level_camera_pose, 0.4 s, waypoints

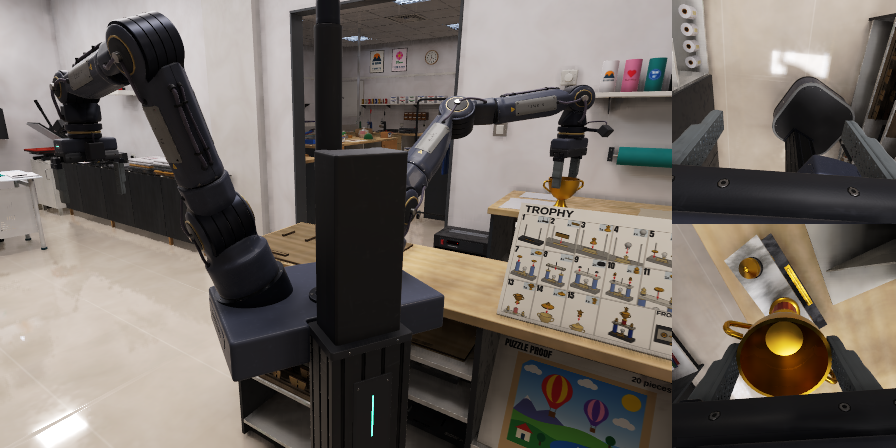R 638 193 1129, 0 100 0, -81 0 -58, 77. L -542 177 899, 0 100 0, 57 0 82, 110. Base. Camera 1361, 0 27 96, 100 0 0
R660548532500600500419500442077 L364544475500600500557500582110 B500500500

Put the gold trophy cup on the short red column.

R659548532500600500404500474067
